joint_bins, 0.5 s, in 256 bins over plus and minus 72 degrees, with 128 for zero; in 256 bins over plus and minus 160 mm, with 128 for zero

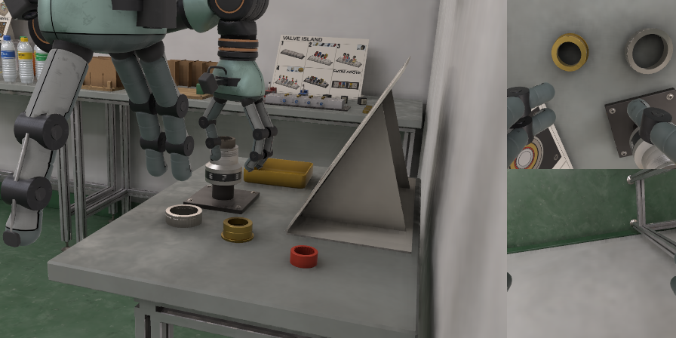R joints 27 0 87 0 -114 -90, 545 -238 1063, 0 0 -100, 0 100 0, 126, tips 0 -75 146, 12 74 147, -12 74 147. L joints 2 -4 103 -4 -105 -14, 425 219 969, 0 0 -100, -97 22 0, 58, tips 0 38 146, 12 -37 146, -12 -37 146. Torso joints 921. Base. Camera 761 -515 1170, -37 89 -27, 92 39 4

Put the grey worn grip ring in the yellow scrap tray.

128 128 128 128 128 128 255 128 128 128 128 128 128 128 128 128 115 157 148 159 122 177 116 128 128 128 128 128 128 128 128 128 128 128 128 128
